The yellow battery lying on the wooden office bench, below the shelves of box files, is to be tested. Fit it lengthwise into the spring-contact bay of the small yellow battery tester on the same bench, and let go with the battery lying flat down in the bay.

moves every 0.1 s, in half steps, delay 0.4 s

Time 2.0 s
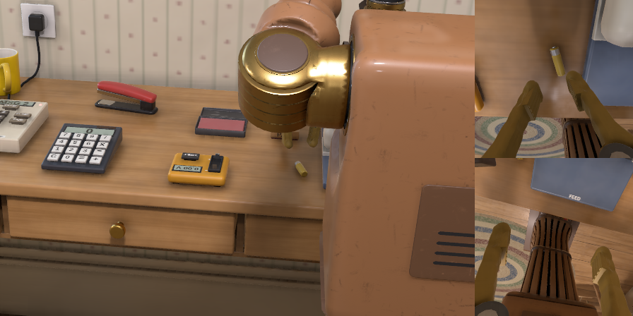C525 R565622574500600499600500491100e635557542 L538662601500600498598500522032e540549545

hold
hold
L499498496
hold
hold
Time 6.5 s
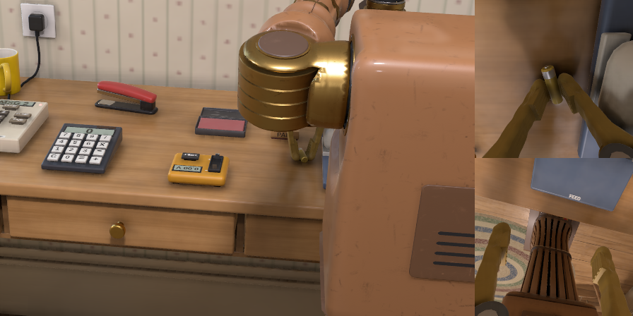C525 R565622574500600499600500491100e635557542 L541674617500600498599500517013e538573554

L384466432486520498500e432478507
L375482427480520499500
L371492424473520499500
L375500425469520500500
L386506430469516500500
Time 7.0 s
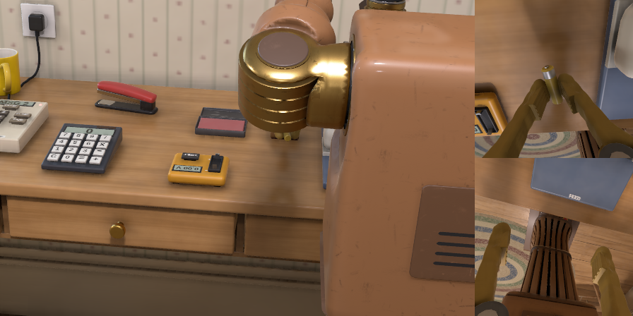C525 R565621574500600499600500491100e634557542 L529661611500600497600500510013e535558550

L405512437473514501500
L428512452479510503500
L448512463
L469508477491504502500
hold
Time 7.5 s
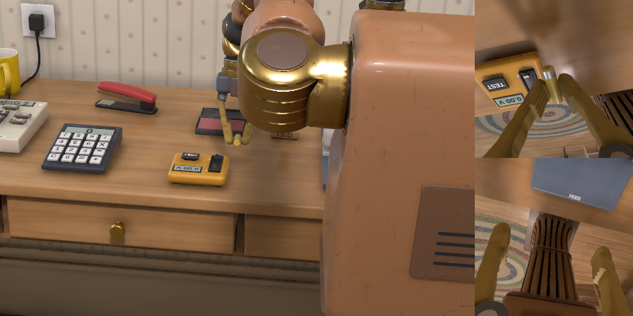C525 R565622574500600499600500491100e635557542 L505660598500598479600499496013e520554551

hold
hold
hold
hold
L502506492
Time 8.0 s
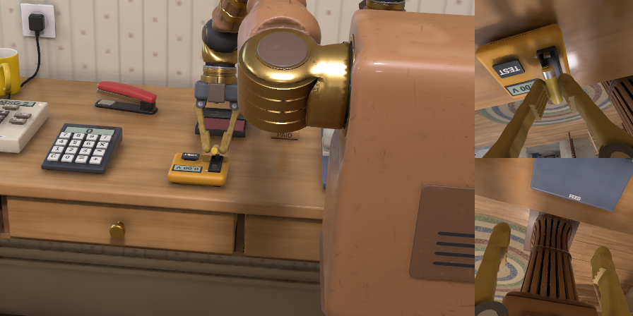C525 R565622574500600499600500491100e635557542 L497662593498596471600500493013e515556552

L503516488502498501500
L505520489
L504520493
L502514499
L503508503
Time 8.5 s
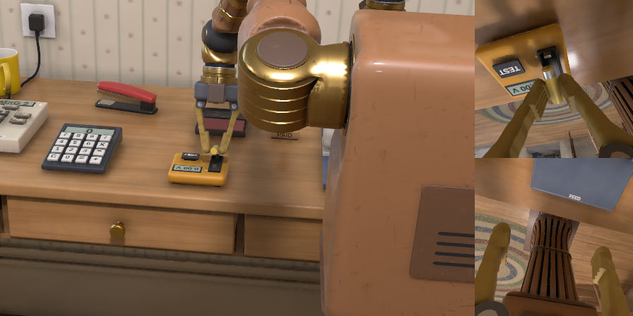C525 R565622574500600499600500491100e635557542 L497663592498596471600500492013e515557552

L501504504511500499500
L502504501519498497500
L501508498530498498500
L501510498532498498500
L499510496530498498500
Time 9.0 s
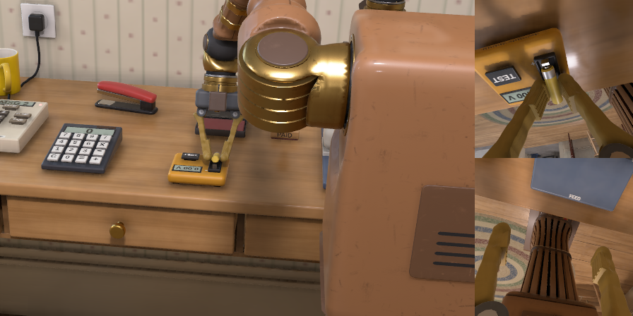C525 R565622574500600499600500491100e635557542 L497667592498596472600500493013e515559553

L499510496525500498500
L499510496517500498500
hold
hold
hold
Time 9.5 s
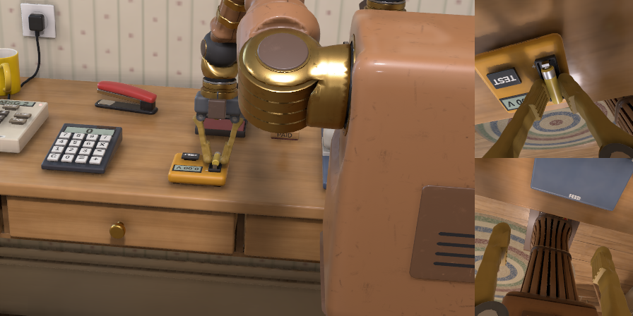C525 R565621574500600499600500491100e634557542 L497668593499600490600500494013e513553550

hold
hold
L500508494500500500514
L500508494500500500507
hold
L495508495498500499500
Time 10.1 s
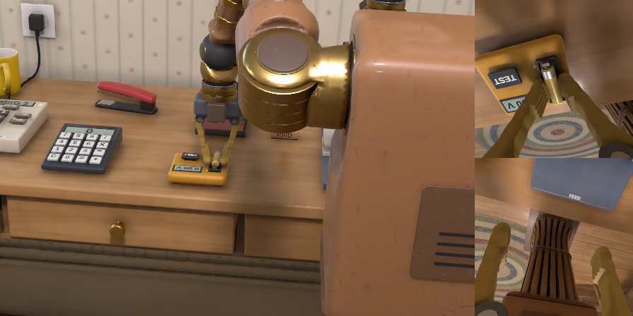C525 R565621574500600499600500491100e634557542 L497668593500600497600500494013e511550549

L495500497
L494484498502500499500
L494476500
hold
L498488499502502501480
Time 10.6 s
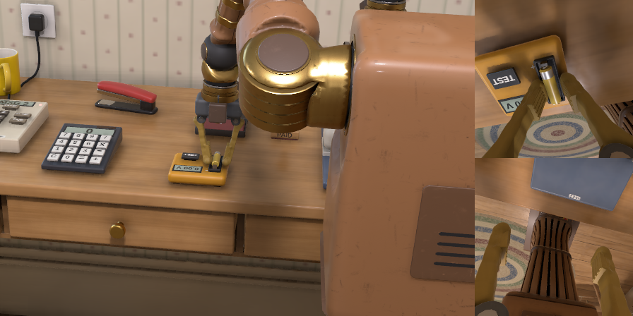C525 R565621574500600499600500491100e635557542 L498668593500600497600500494018e511550549

L498500499
L498508499
L501512498
L501512496
hold
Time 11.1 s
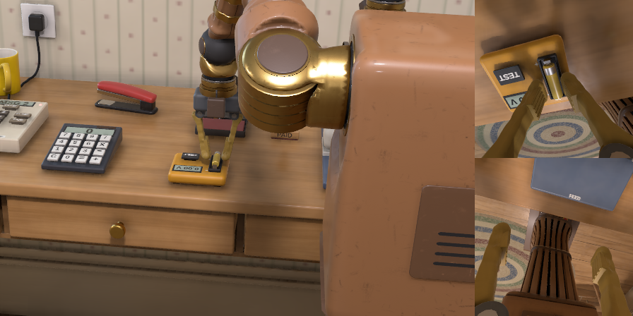C525 R565621574500600499600500491100e635557542 L497665593500600498600500494020e510548548

hold
hold
L499490498
L497466495500498500534
L498428491
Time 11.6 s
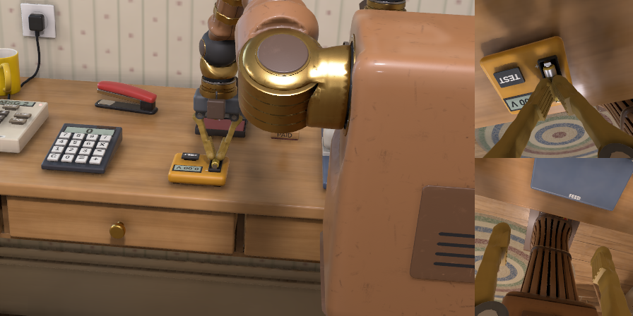C525 R565621574500600499600500491100e635557542 L497666594500600499600500493000e510548548

L502394484500500500540
L507382475500500500540
L506388470500500500540
L504412470498500499540
L501436473498500499529
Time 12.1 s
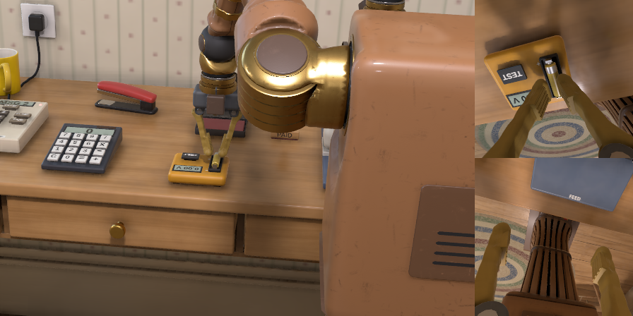C525 R565622574500600499600500491100e634557542 L497662594500600499600500494019e510545546

L501462482
hold
hold
hold
hold
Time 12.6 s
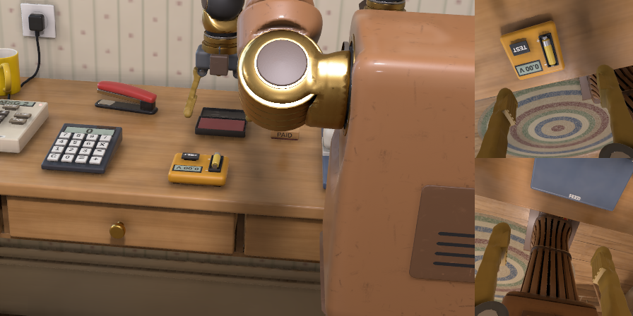C525 R565621574500600499600500491100e634557542 L498642589500600499600500494100e513531536

hold
hold
hold
hold
hold
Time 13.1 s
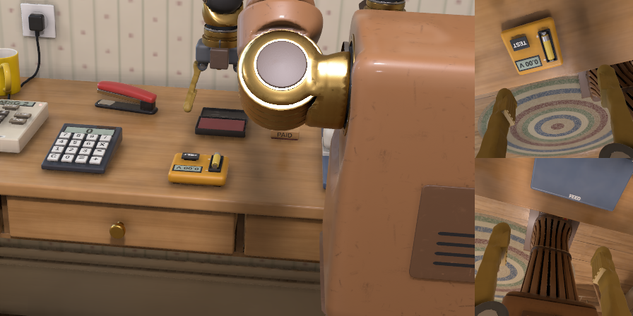C525 R565622574500600499600500491100e634557542 L498640588500600499600500494100e513529534

hold
hold
hold
hold
hold
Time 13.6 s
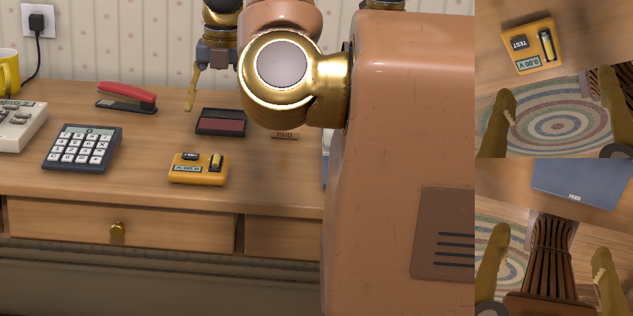C525 R565621574500600499600500491100e635557542 L498640588500600499600500494100e513529534

done
